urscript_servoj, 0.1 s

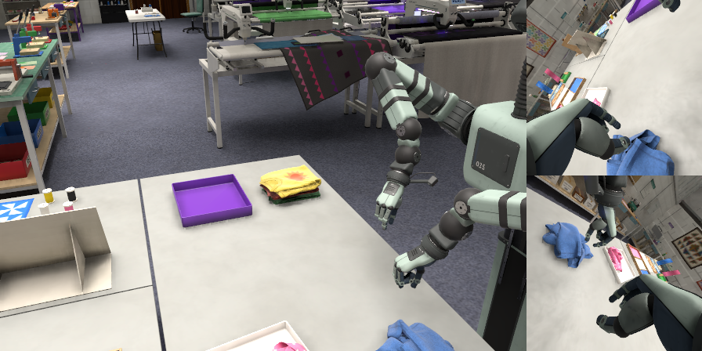R joints 129 25 49 140 38 31 -22, 394 -62 208, 6 0 -100, 84 54 5, 15, tips 13 20 104, 13 59 105, 6 36 62, -8 34 55. L joints 102 44 69 124 54 27 -39, 452 129 157, -6 2 -100, -92 38 6, 8, tips 13 -24 104, 13 -54 105, 5 -37 62, -8 -34 55. Torso joints 798. Base. Camera 1043 870 893, -26 -86 -44, -95 30 -3
servoj([2.2440, 0.4371, 0.8515, 2.4374, 0.6668, 0.5402, -0.3800]) # right
rq_move(208) # right
set_thumb([0.013, 0.020, 0.104]) # right
set_index([0.013, 0.059, 0.105]) # right
set_middle([0.006, 0.036, 0.062]) # right
set_ring([-0.008, 0.034, 0.055]) # right
servoj([1.7778, 0.7764, 1.1959, 2.1664, 0.9424, 0.4791, -0.6836]) # left
rq_move(229) # left
set_thumb([0.013, -0.024, 0.104]) # left
set_index([0.013, -0.054, 0.105]) # left
set_middle([0.005, -0.037, 0.062]) # left
set_ring([-0.008, -0.034, 0.055]) # left
set_torso([0.798])
set_base([0.000, 0.000, 0.0000])

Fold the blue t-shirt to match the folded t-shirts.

rq_move(207) # right
set_thumb([0.013, 0.021, 0.104]) # right
servoj([1.7542, 0.7634, 1.1758, 2.0710, 0.9287, 0.4319, -0.7216]) # left
rq_move(239) # left
set_thumb([0.013, -0.028, 0.103]) # left
set_index([0.013, -0.050, 0.104]) # left
set_middle([0.005, -0.036, 0.062]) # left
set_ring([-0.008, -0.034, 0.056]) # left
